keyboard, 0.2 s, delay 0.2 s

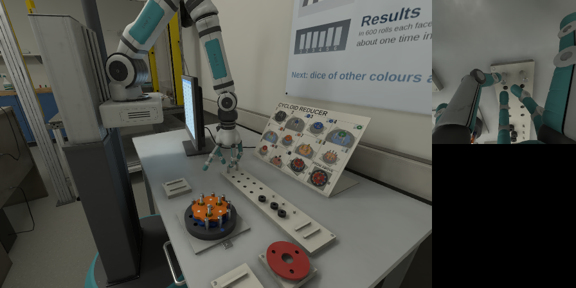R 41 369 727, 0 100 0, 84 0 -55, 26, tips 0 -21 147, 113 -37 129, 12 17 147, -12 17 147, -113 -37 129. Base. Camera 436, -1 37 93, 100 3 0

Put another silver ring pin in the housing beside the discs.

> f4 x11 thumb 0 3 0 middle -1 -2 0 ring 1 -1 0
